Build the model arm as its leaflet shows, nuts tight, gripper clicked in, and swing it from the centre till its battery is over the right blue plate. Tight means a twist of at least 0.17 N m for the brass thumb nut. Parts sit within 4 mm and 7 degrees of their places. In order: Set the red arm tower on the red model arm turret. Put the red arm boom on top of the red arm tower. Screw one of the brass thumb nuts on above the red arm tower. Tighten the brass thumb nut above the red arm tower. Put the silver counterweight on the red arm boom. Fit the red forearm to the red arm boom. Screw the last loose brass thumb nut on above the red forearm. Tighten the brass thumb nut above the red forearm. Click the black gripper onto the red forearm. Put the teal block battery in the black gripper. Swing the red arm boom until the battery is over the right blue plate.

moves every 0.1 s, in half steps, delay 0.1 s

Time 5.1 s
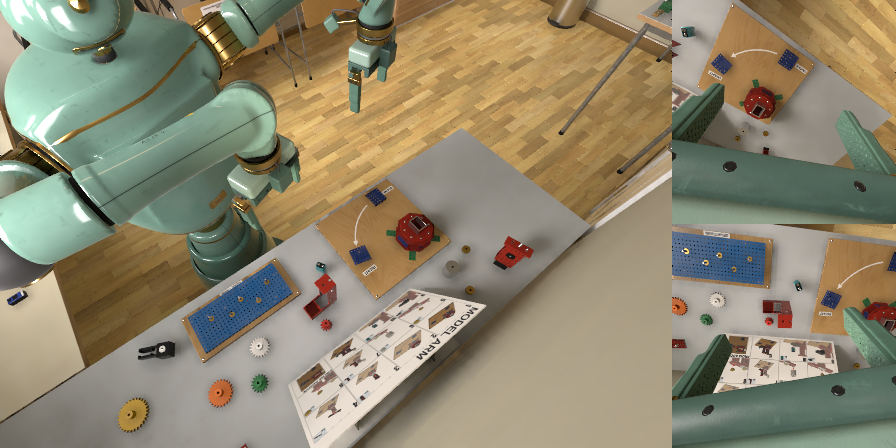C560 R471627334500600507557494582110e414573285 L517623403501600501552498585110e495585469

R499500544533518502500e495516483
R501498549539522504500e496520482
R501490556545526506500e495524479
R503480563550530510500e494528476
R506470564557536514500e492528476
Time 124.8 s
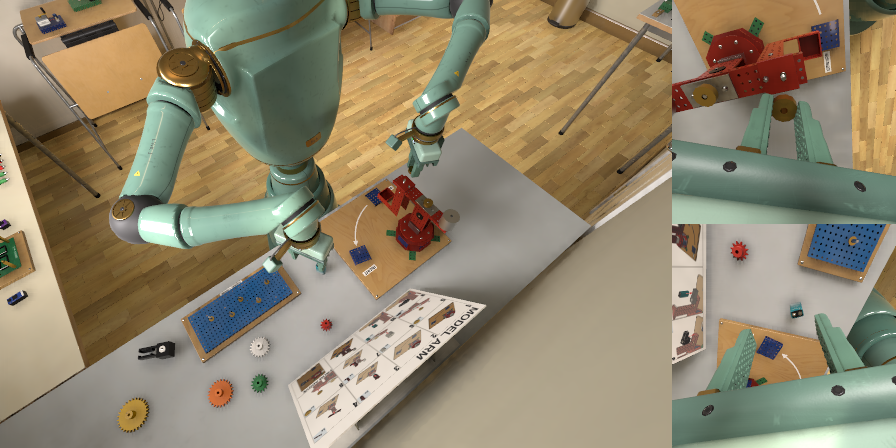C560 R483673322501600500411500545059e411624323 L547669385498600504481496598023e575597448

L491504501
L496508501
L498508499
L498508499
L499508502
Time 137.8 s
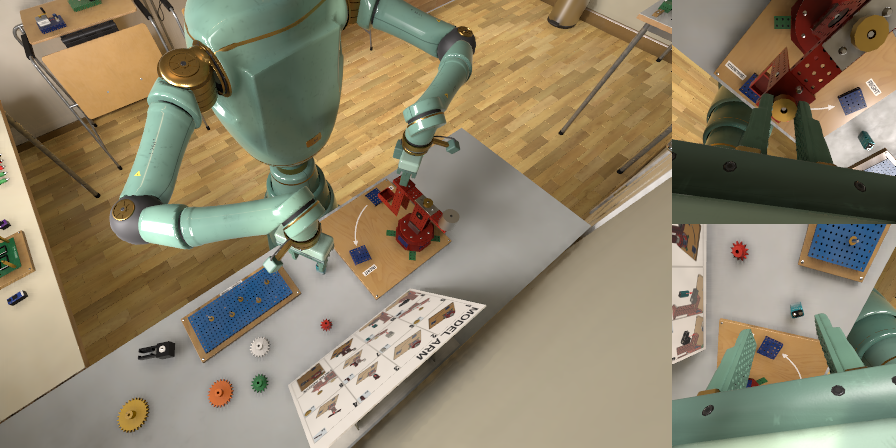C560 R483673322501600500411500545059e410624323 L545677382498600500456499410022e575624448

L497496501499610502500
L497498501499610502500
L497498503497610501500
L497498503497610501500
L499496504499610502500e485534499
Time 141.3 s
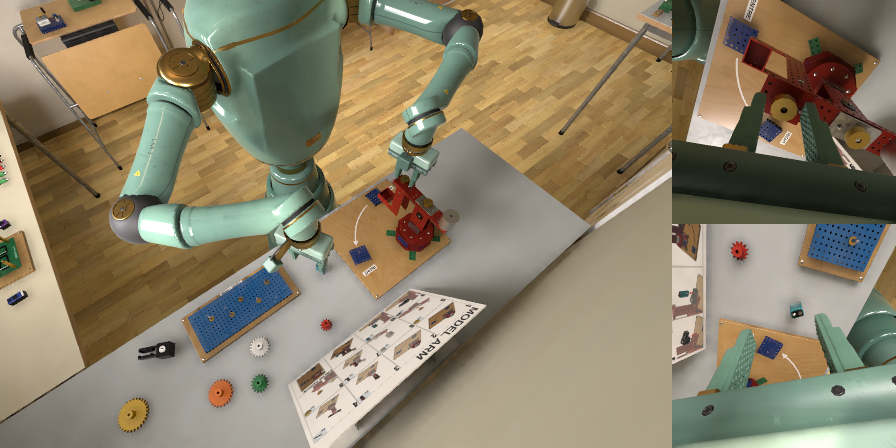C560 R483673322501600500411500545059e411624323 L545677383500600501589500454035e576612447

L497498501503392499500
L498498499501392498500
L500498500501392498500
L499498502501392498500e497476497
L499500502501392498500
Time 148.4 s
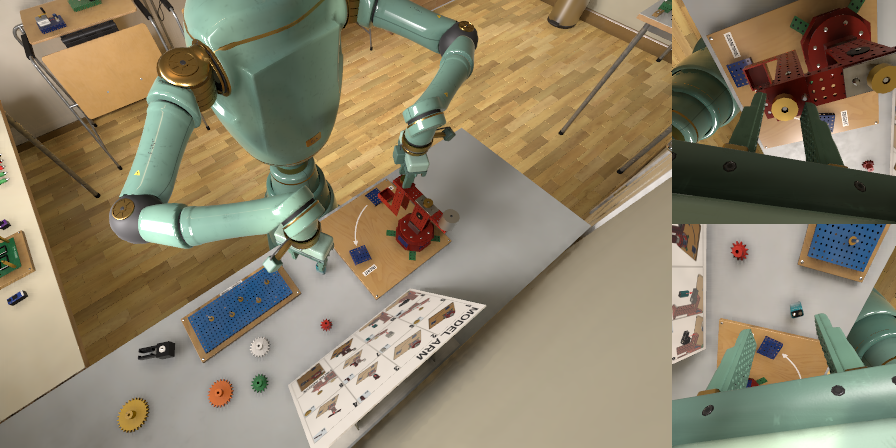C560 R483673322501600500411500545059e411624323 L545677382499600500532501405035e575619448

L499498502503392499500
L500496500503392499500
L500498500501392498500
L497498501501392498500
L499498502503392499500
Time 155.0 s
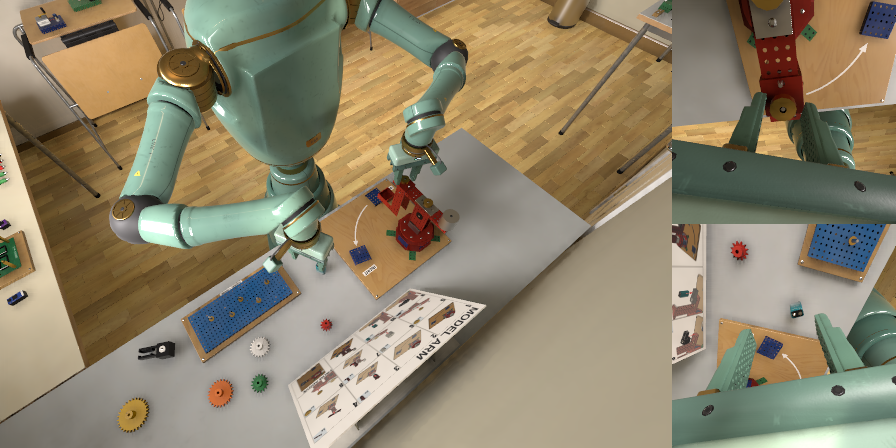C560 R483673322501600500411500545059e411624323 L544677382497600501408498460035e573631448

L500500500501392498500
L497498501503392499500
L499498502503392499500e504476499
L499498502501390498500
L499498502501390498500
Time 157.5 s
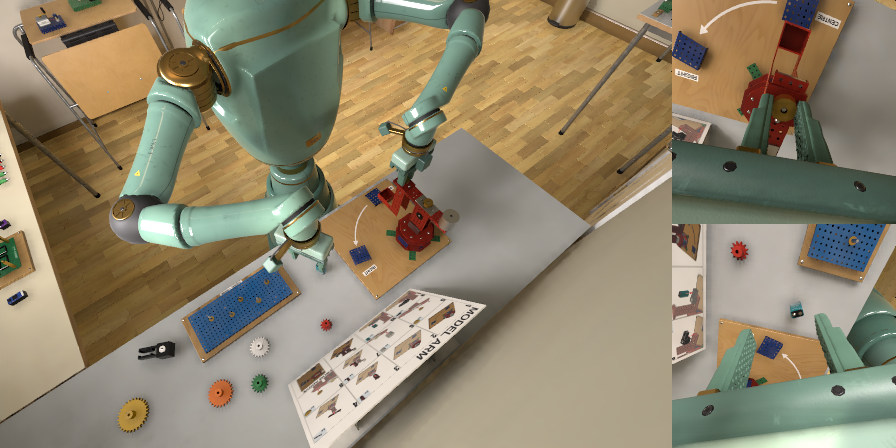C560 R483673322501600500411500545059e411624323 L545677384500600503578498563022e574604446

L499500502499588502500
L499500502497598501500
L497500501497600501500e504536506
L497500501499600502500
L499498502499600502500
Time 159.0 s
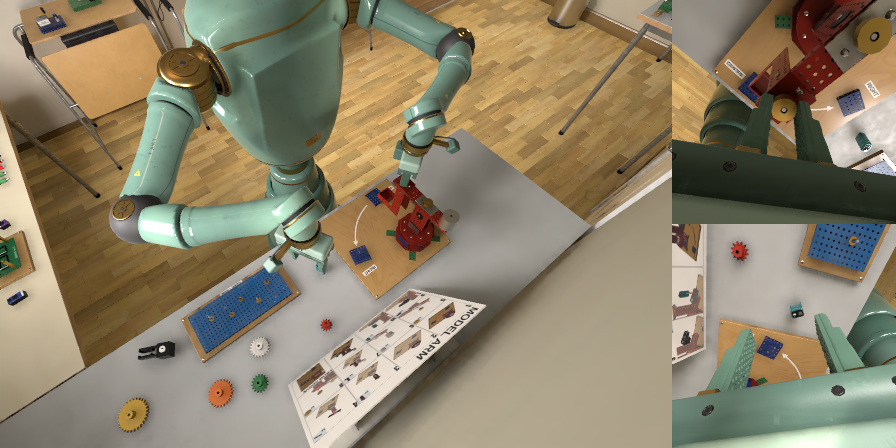C560 R483673322501600500411500545059e410624323 L545677382498600500451499413022e574627448

L497498501499594502500
L497498501497580501500
L499498502498556499500
L499498502500526500500
hold
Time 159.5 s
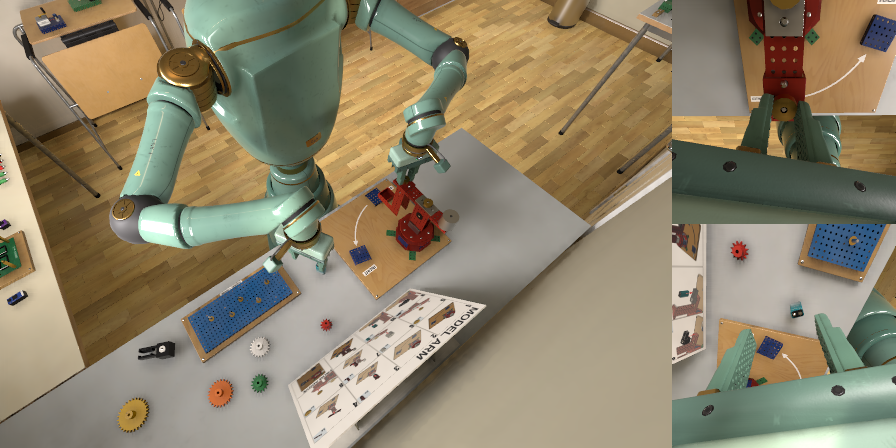C560 R483673322501600500411500545059e411624323 L544677382497600501407498462023e573631448

hold
L497498501500504500520
hold
hold
L502500501500500500500
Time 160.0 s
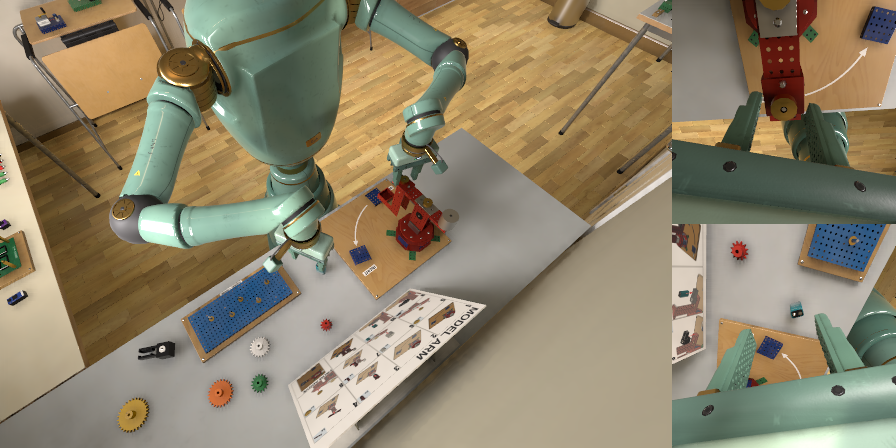C560 R483673322501600500411500545059e411624323 L544677382497600501406498466043e573631448

hold
L499500502
hold
hold
hold
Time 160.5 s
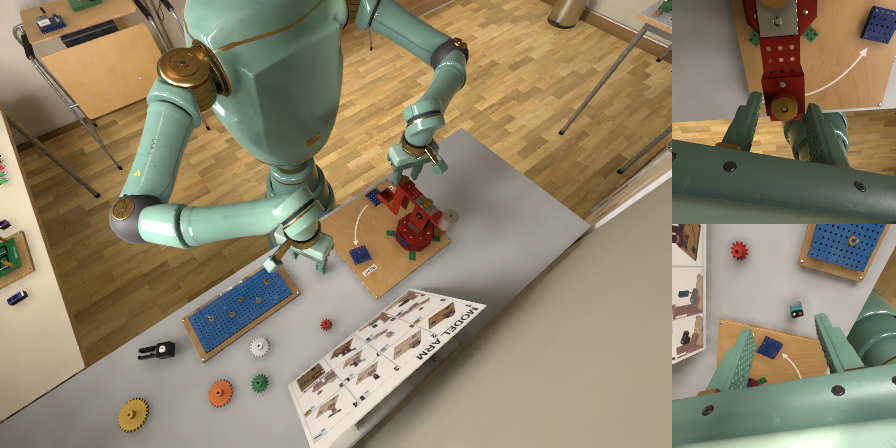C560 R483673322501600500411500545059e411624323 L544677383497600501406498466043e573631448

R483504494500504500489 L500484500e501496498
R464512487500508500500 L503468503
R439522475500514500500 L513462517500496500500
R419528466500520500500 L527464536500488500500
R406530459500524500500 L542466554500462500500
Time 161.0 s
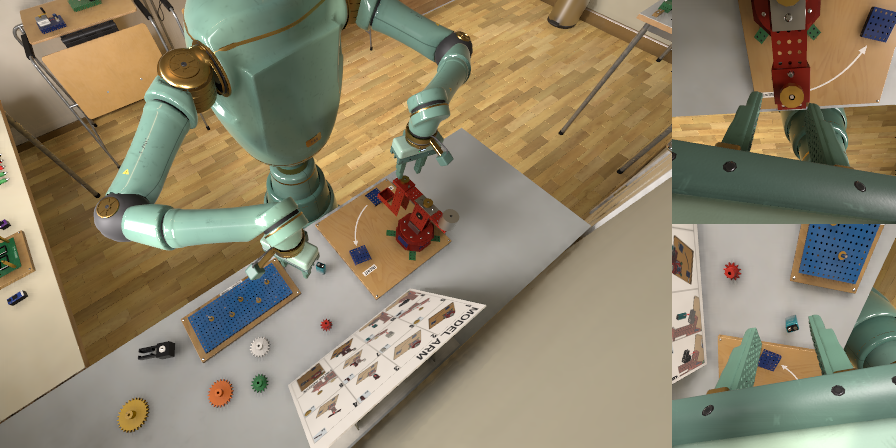C560 R473677318501600500414500552048e403624324 L546671385497600501407498464043e574628449

R399532455500524500500 L555464565501436498500
R395534455500524500500 L566462575501422498500
R394536457500524500500 L572464582501418498500
R394536457500526500500 L577466586502418501500
R396534458499526502500 L578470584502418501500
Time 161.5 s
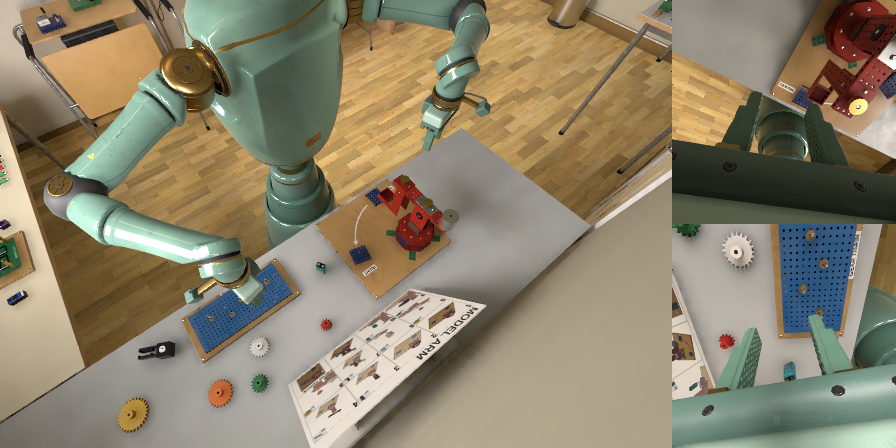C560 R443687305501600501430500572048e378618334 L565660406499600499453498412043e584614476

R398534458499524502500 L579474586503416499500
R397534460498524499500 L578476588501414498500
R398534458498524499500 L578478588501412498500
R399534455500524500500 L577480586500414500500
R400536453500526500500 L570482577502422501500
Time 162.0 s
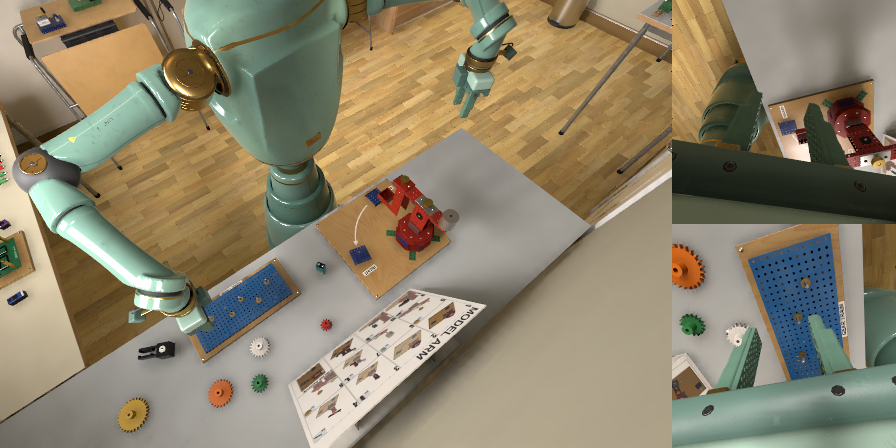C560 R415697293501600500449500586048e369613341 L587654430500600498531498405043e583608502

R400538453499526502500 L558484564502436501500
R398538452499524502500 L542486549501454498500
R402536454498524499500 L526490533501472498500
R411532459498522499500 L513494517502486501500
R425526466499518502500
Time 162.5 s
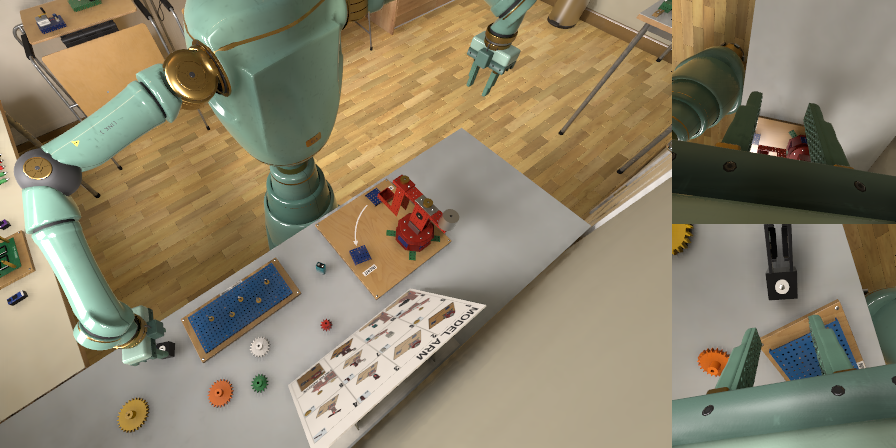C560 R390706281501600500468500595048e369614340 L597651441501600498564498423043e580607511

R447520476499512502500
R467514486500508500500 L500500500501500498500
R485506495
R496500499
hold
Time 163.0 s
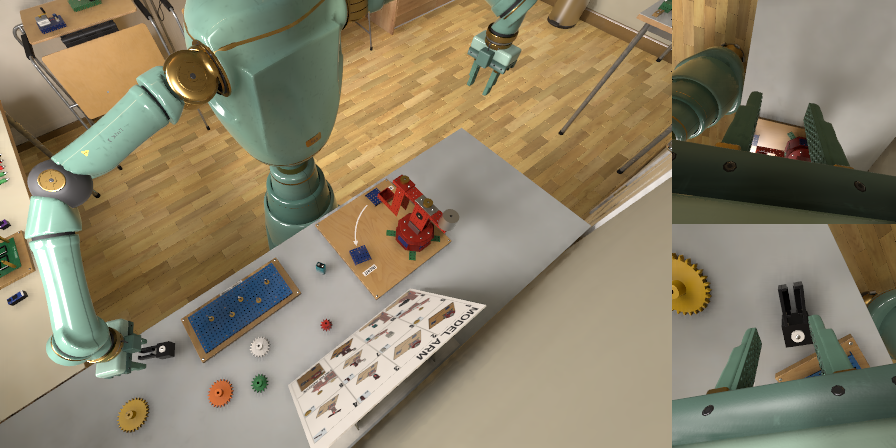C560 R379710276501600500476500597048e372619338 L597651441501600499564498423043e580606511

hold
hold
R502500501
R503500499
R503500499
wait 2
R501508504500502500500
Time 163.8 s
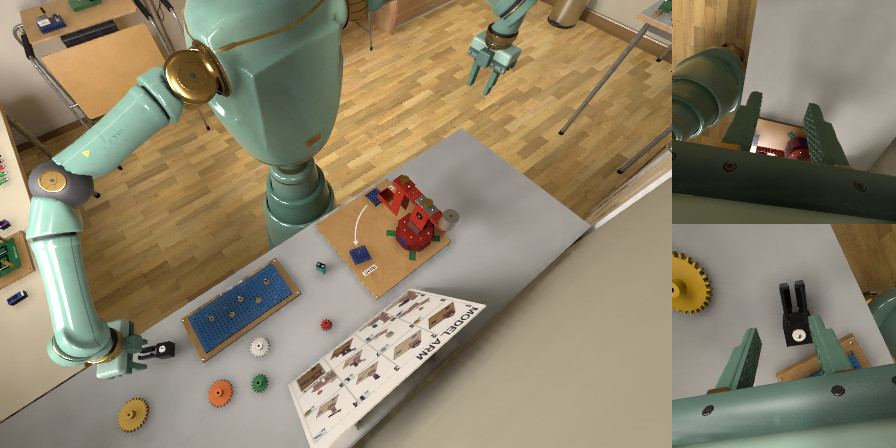C560 R380710276501600500476500597048e372619338 L597651441501600499564498423043e580606511

R501516509500504500500
R499528515500506500500
R496538516499508502500
R496542516499506502500
R498538510
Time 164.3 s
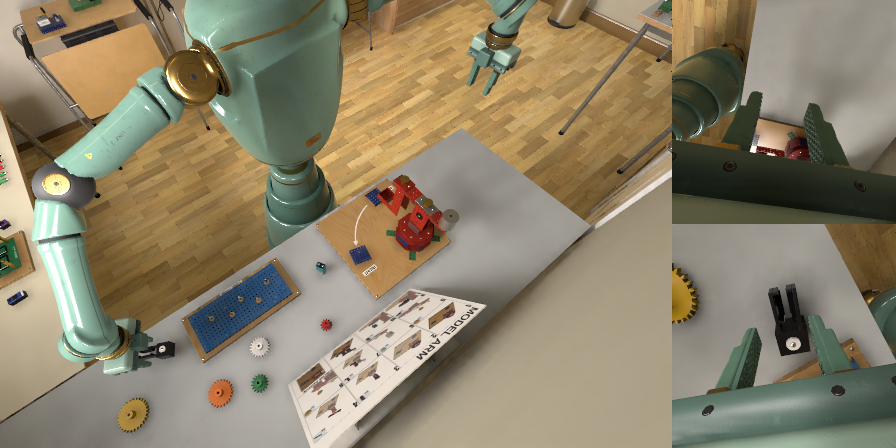C560 R380716279500600500481500598048e373621338 L597651441501600499564498423043e580606511

R498528506
R497514501
hold
R500500500
R500500500498502499460
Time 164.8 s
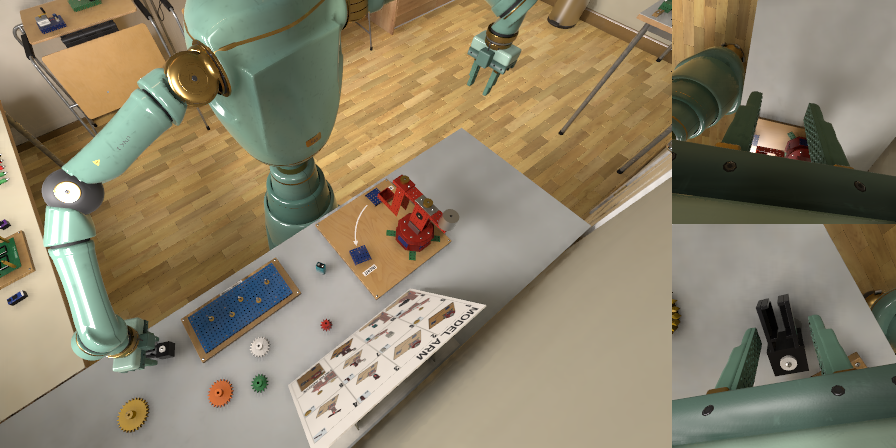C560 R379723280500600500482500598048e374624338 L597651441501600499564498423043e580606511

R500500500498502499460
R499500502500500500461
hold
hold
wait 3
R500488500
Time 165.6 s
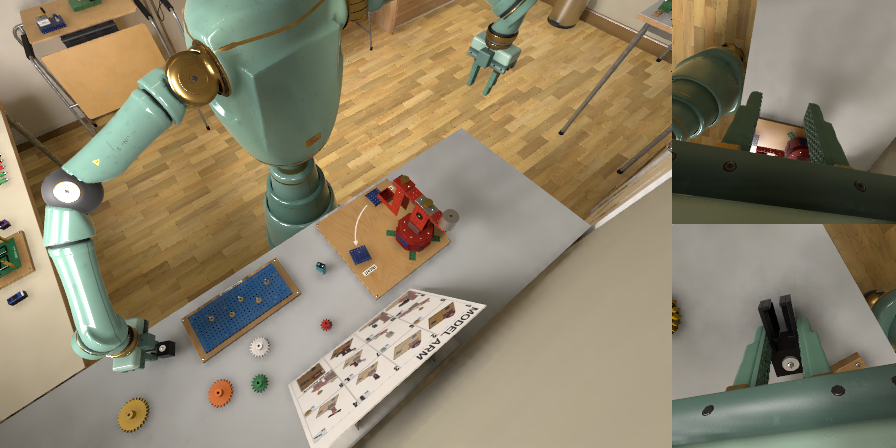C560 R379723280500600499482501598025e374624338 L597651441501600499564498423043e580606511

R500474500
R499456502
R499446502
R497452501
R498468499
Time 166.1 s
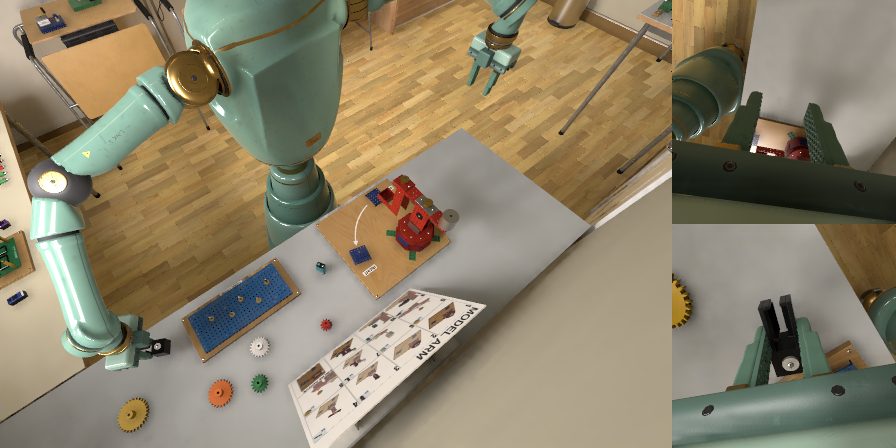C560 R379715280500600499482501598025e371618339 L597651441501600499564498423043e580606511

R500484500
hold
hold
hold
R518496509500504500500
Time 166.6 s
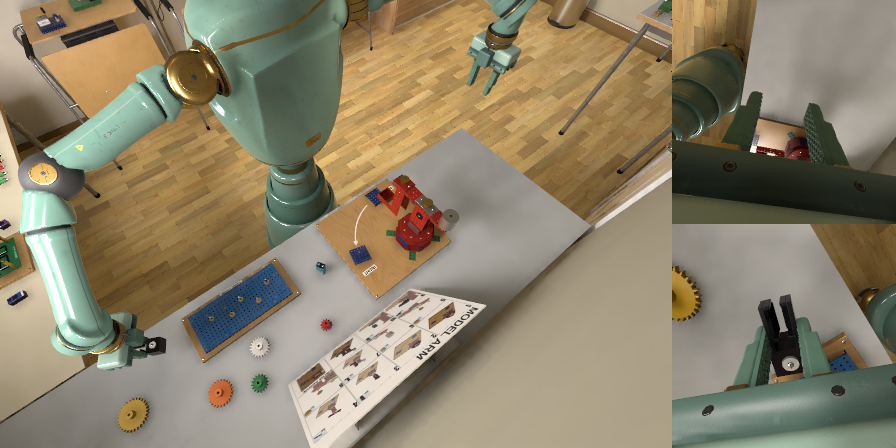C560 R379710280500600499482501598025e369616340 L597651441501600499564498423043e580606511

R540490519500508500500
R567484533500512500500
R590480546501518498500
R600478558503522499500
R602478565503522499500
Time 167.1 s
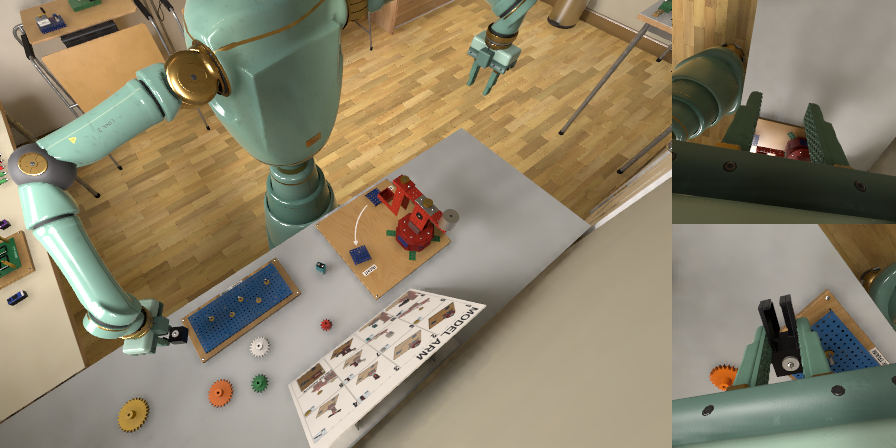C560 R396707288500600499494501600025e367612342 L597651441501600499564498423043e580606511

R603484567502522501500
R604490572502524501500
R600492575501524498500
R597490578501524498500
R598490581503524499500
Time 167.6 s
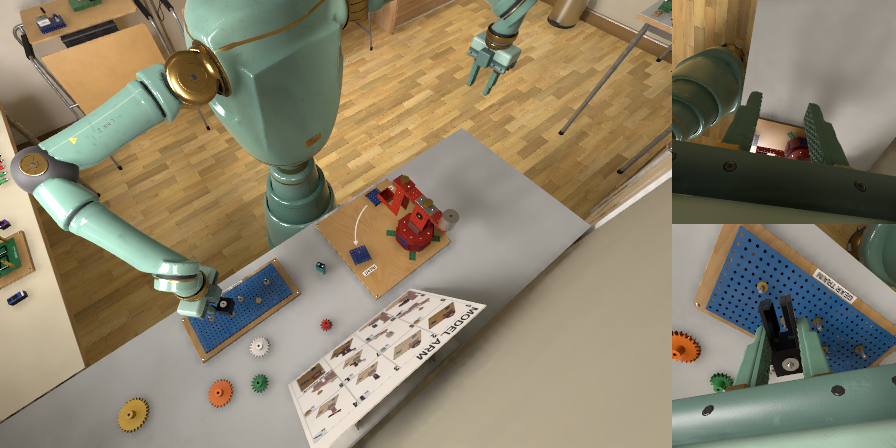C560 R426703310500600499518501598025e369614340 L597651441501600499564499423043e580606511

R598494581502526501500e537538473
R596498580502526501500
R596500582500526500500
R593502583500526500500
R595498579503524499500
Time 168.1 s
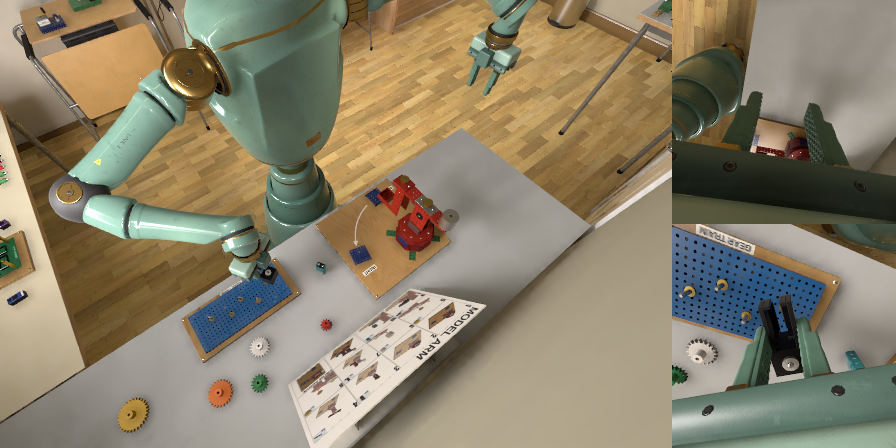C560 R452703332499600500541501591025e383627332 L597651441501600499564499423043e580606511

R595494579503524499500
R592492580500524500500
R594492581500524500500
R596492582501526498500
R595490579503526499500
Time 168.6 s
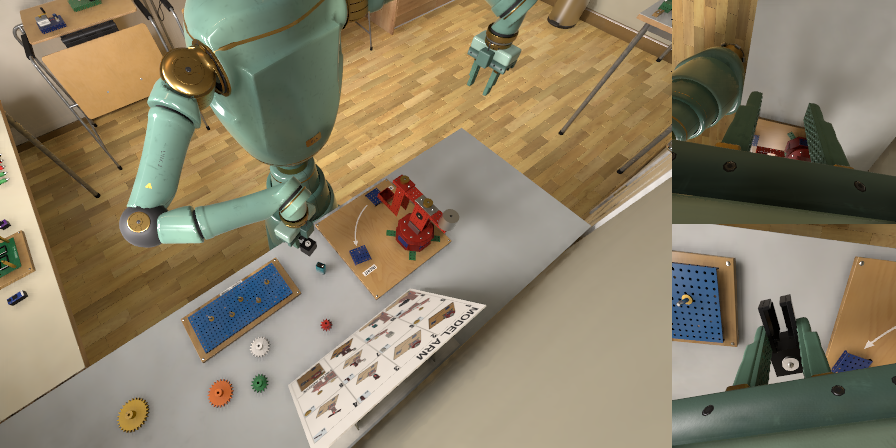C560 R478701354499600500561500580025e411640327 L597651441501600499564498423043e580606511

R596488576502524501500
R594488575500522500500
R593490577500522500500
R595492577501522498500
R593492577501522498500
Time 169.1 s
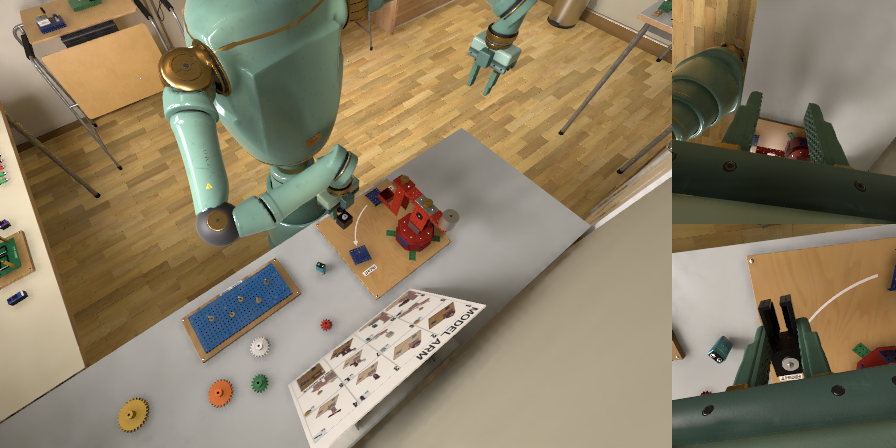C560 R502699372498600501575501566025e439642330 L597651441501600499564498423043e580606511

R586494568501516498500
R573496557501508498500e578504548
R549496539
R526496522
R514498509
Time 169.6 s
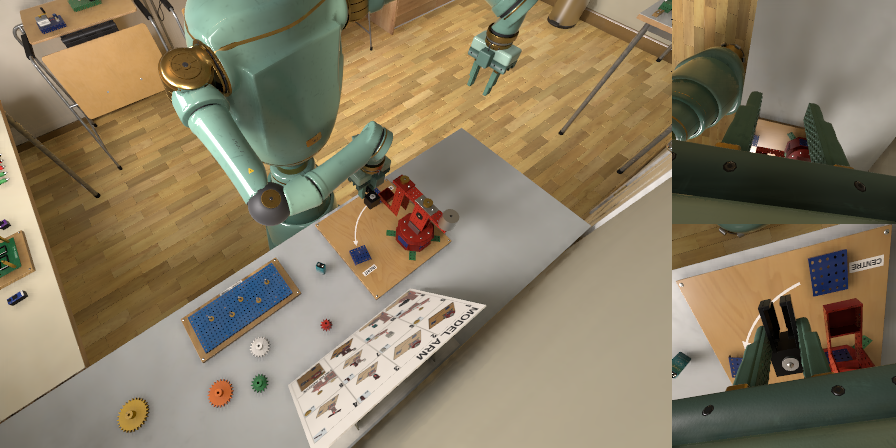C560 R521698387498600501581501559025e464642342 L598651441501600499564499423043e580606511

R509498505
hold
R501498503
hold
hold
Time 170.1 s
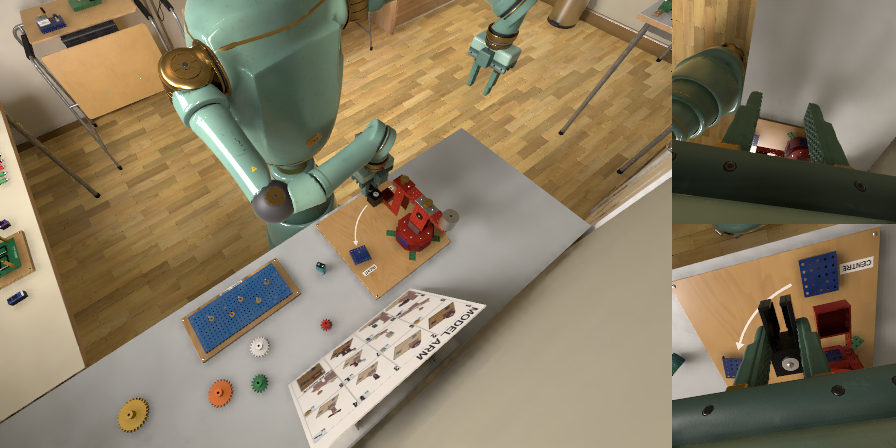C560 R522697389499600501581500559025e466642344 L597651441501600499564498423043e580606511

hold
hold
hold
R497500501
R496500501
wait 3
R506500507499502497500
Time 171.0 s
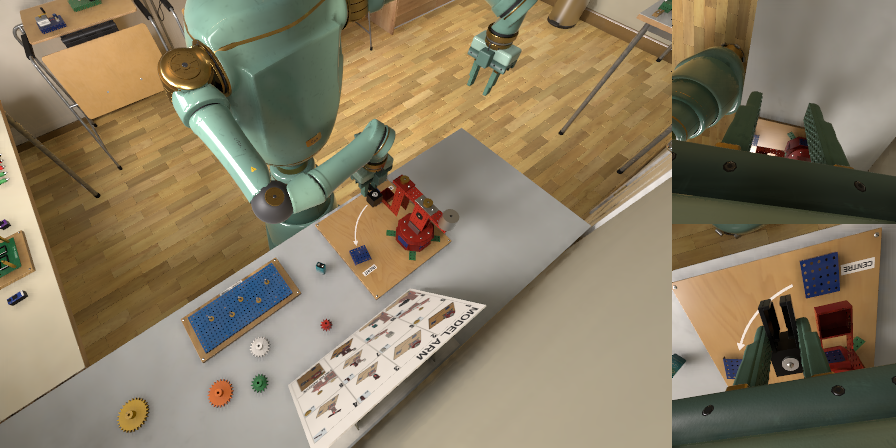C560 R522698389499600501581500559025e465642343 L597651441501600499564498423043e580606511

R516500514498502493500
R526502522496500488500
R530504528495500483500
R533506531496500482500
R532506529496500482500
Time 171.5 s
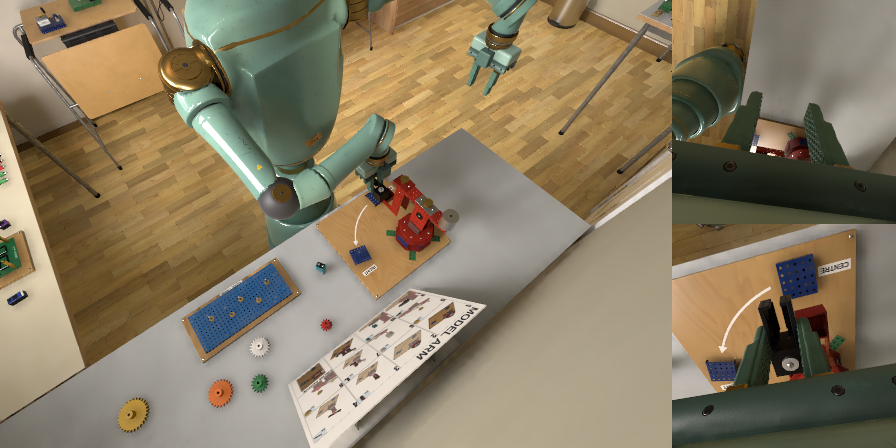C560 R528699394508600499581494558025e468644347 L597651441501600499564498423043e580606511

R524508522497500486500
R516510514497500490500
R508510507
R499510502e495514507
R496506501
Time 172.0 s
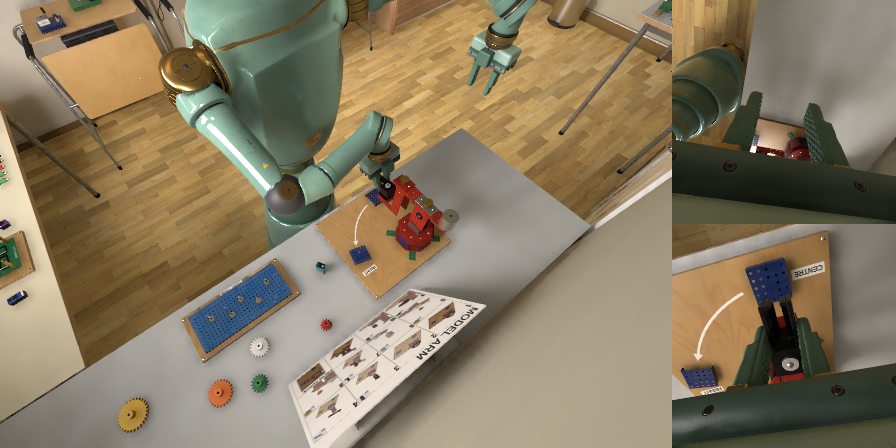C560 R533701398517598496580488558025e470647351 L597651441501600499564498423043e580606511

R493502502
R493500502
R494500500
R494500500502500505500
R497500503503500510500
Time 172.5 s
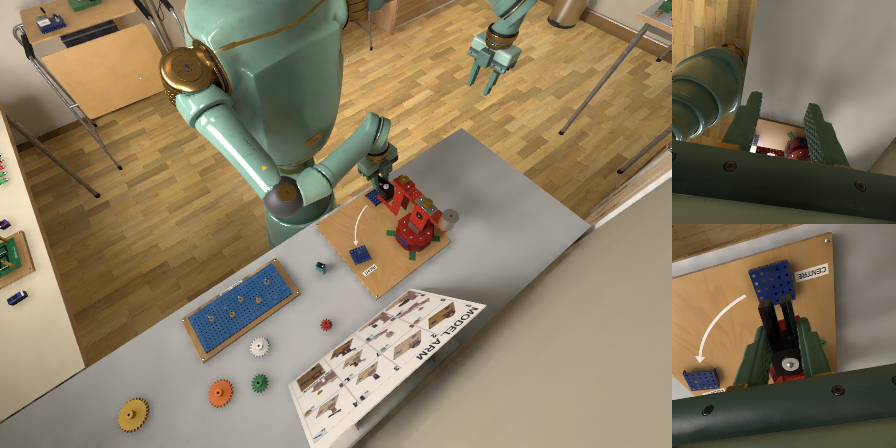C560 R532702398517598496580488558025e469649351 L598651441501600499564499423043e580606511

R499500504502500511500
R499500504503500514500
R499500502503500514500
R499500504503500514500
R499502502504500512500
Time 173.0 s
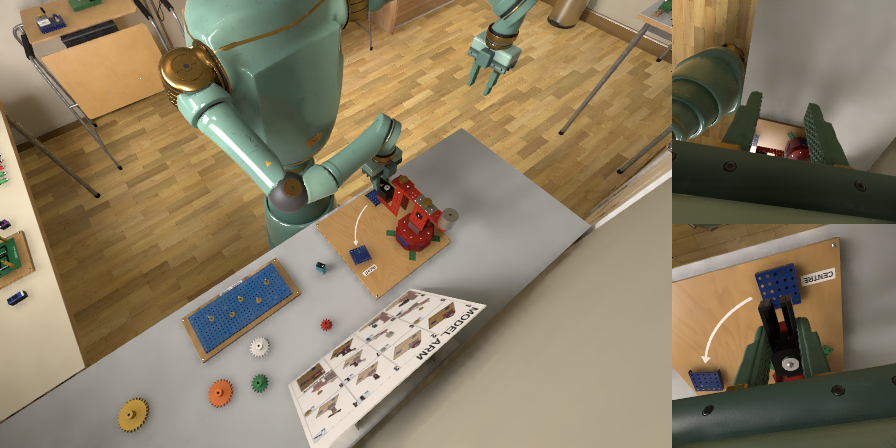C560 R532703398504600498581497558025e473646354 L598651441501600499564499423043e580606511

R501504504503500510500
R501506503502500507500
R502508501
hold
hold
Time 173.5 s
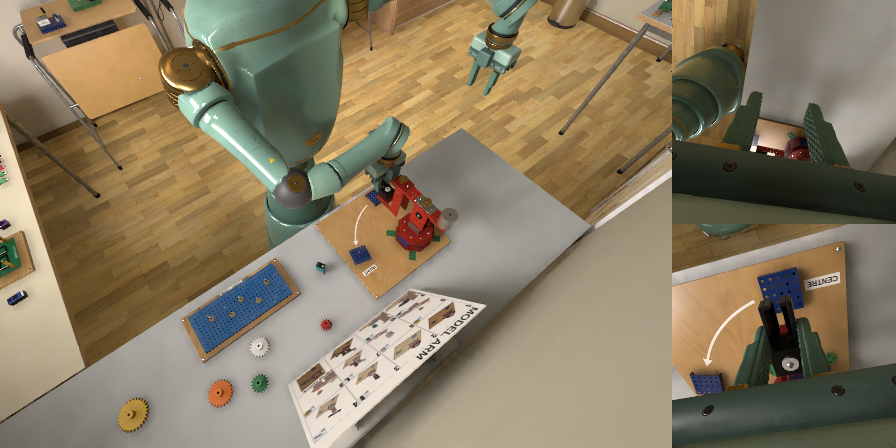C560 R533705398499600500581501558025e474646355 L597651441501600499564498423043e580606511

hold
R497502501
R499506502
R499510502499500497500
R499514502497500497500
R499514502495500496500
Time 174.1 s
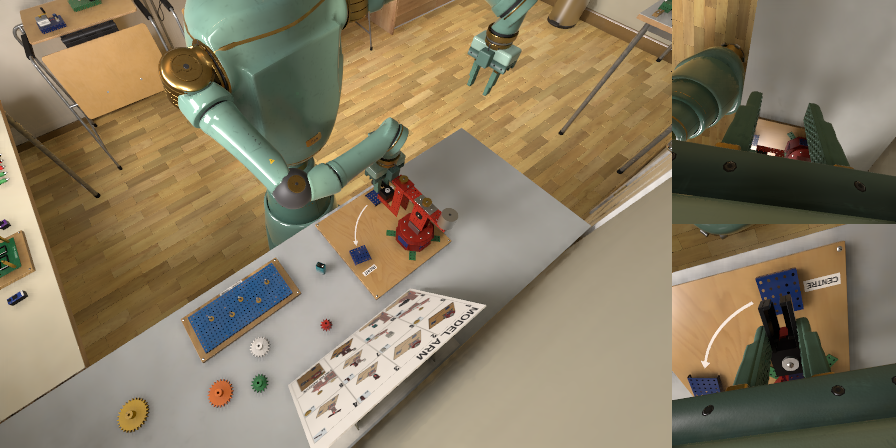C560 R533706398500600499581500558025e474647356 L597651441501600499564498423043e580606511

R499514502495500496500
R499512502497500497500
R499510502497500497500
R499506502500500500500
R499500504502500501500
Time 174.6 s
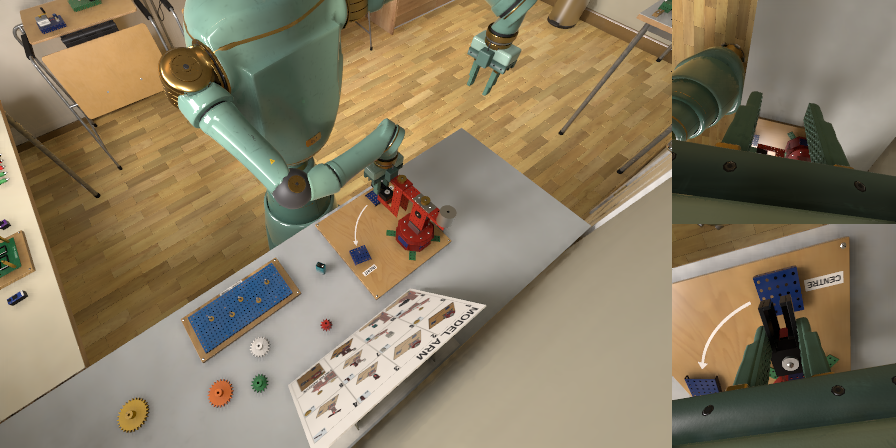C560 R533709398503600496581501558025e474649357 L597651441501600499564498423043e580606511

R499490504505500504500
R499484504509500505500
R499482504509500505500
R499486502505498504500
hold
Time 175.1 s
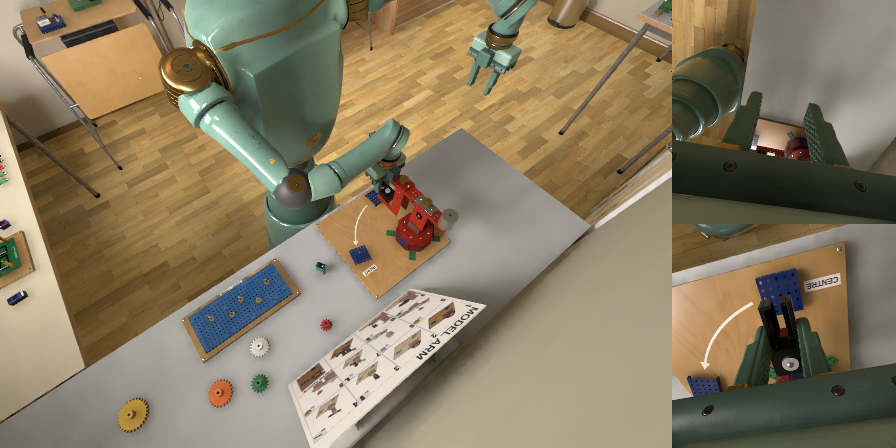C560 R533706398499600501581501558025e474647356 L598651441501600499564499423043e580606511

hold
hold
R499498504499500497500
R499502504497500497500
R499502502
R499502502497498497519
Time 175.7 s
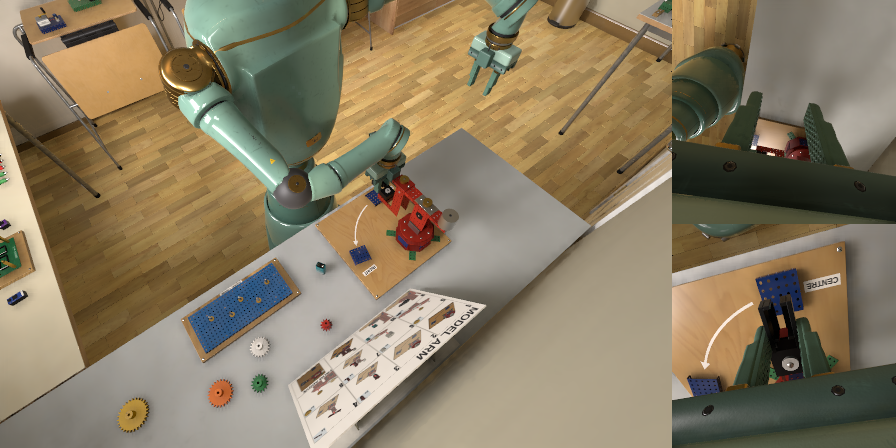C560 R533706398499600500581501558025e474647356 L598651441501600499564499423043e580606511

hold
R500500500
hold
hold
hold
R498482499
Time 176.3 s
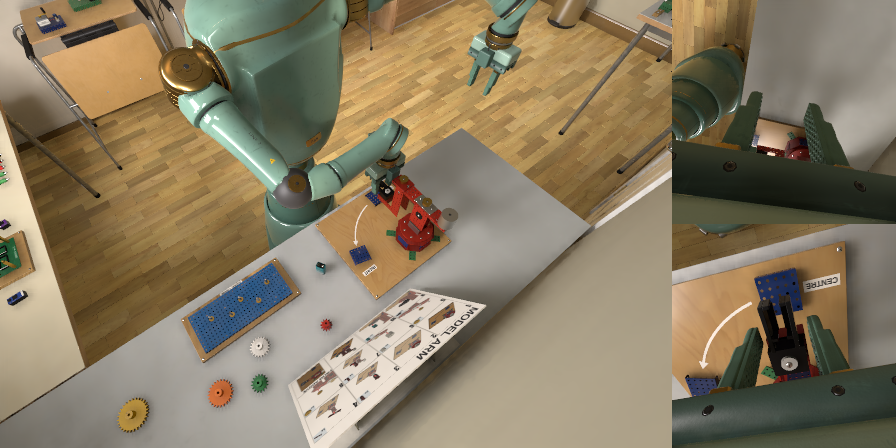C560 R533707398500600499581500559044e474647356 L597651441501600499564498423043e580606511

R496464499500500500494
R488460493500496500500
R476464485500490500500
R457476461500476500500
R440488438499466502500e440504444
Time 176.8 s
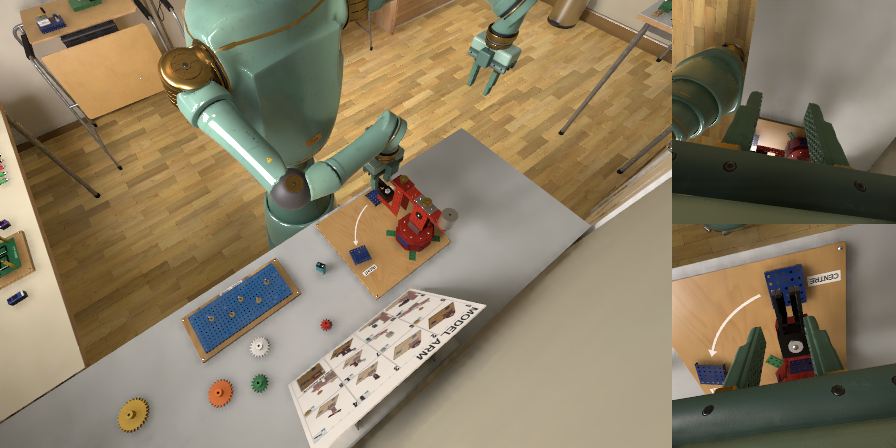C560 R530699396501600499579500562038e473643352 L598651441501600499564498423043e580606511

R431504420499468502500
R430516413499472502500
R432522405499476502500
R433526403501480503500
R433530403501482503500e398514469
